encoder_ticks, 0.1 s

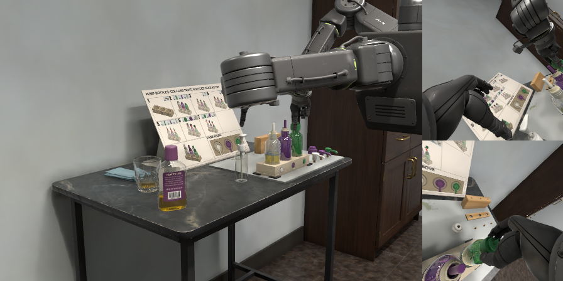R joints 125 14 -135 120 88 -78 154, 442 -128 146, 0 0 -100, 51 -86 0, 29, tips 15 18 105, 19 60 105, 5 59 105, -9 36 47, -18 35 43. L joints 80 76 -94 134 6 -17 76, 476 136 220, 47 -43 -77, -57 51 -64, 80, tips 13 7 104, 18 -86 105, 3 -85 106, -11 -86 103, -24 -86 87. Torso joints 653. Base. Camera -310 1153 397, 65 -73 -20, -75 -66 -1
3472,2203,508,3416,3048,1165,3806,29,15,18,105,19,60,105,5,59,105,-9,36,47,-18,35,43,2955,2913,979,3573,2116,1851,2909,80,13,7,104,18,-86,105,3,-85,106,-11,-86,103,-24,-86,87,653,0,0,2048

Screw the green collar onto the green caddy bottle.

3509,2212,478,3466,2972,1229,3737,32,15,16,105,19,61,105,5,60,105,-9,36,47,-18,35,43,2953,2914,980,3574,2113,1851,2912,80,13,7,105,18,-86,105,4,-86,106,-11,-86,102,-23,-86,87,653,0,0,2048
